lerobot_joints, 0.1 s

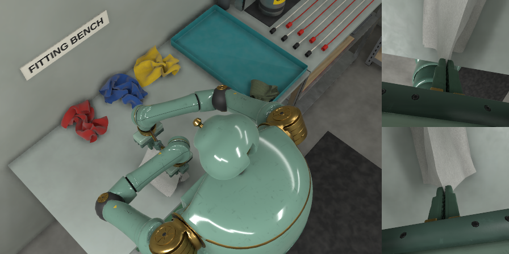R joints 62 11 -72 79 98 -114 -78, 476 4 909, -7 0 -100, 4 100 0, 3. L joints 63 11 -92 110 92 -117 136, 328 11 908, 8 -1 -100, -3 -100 1, 2. Torso joints 396. Base. Camera -127 427 2330, 34 -36 -87, -73 -69 1
{"right_j1.pos": 62.3, "right_j2.pos": 10.7, "right_j3.pos": -72.4, "right_j4.pos": 79.2, "right_j5.pos": 98.0, "right_j6.pos": -114.1, "right_j7.pos": -77.7, "right_grip.pos": 2, "left_j1.pos": 62.9, "left_j2.pos": 10.8, "left_j3.pos": -91.6, "left_j4.pos": 110.3, "left_j5.pos": 92.4, "left_j6.pos": -117.5, "left_j7.pos": 136.2, "left_grip.pos": 2, "t1.pos": 395.6, "forward.pos": 0.0, "left.pos": 0.0, "turn_left.pos": 0.0}

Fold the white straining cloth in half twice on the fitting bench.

{"right_j1.pos": 64.5, "right_j2.pos": 11.5, "right_j3.pos": -72.2, "right_j4.pos": 81.7, "right_j5.pos": 101.8, "right_j6.pos": -116.7, "right_j7.pos": -74.2, "right_grip.pos": 2, "left_j1.pos": 66.7, "left_j2.pos": 10.3, "left_j3.pos": -91.7, "left_j4.pos": 112.2, "left_j5.pos": 97.6, "left_j6.pos": -119.0, "left_j7.pos": 138.3, "left_grip.pos": 1, "t1.pos": 395.6, "forward.pos": 0.1, "left.pos": 0.1, "turn_left.pos": 0.0}
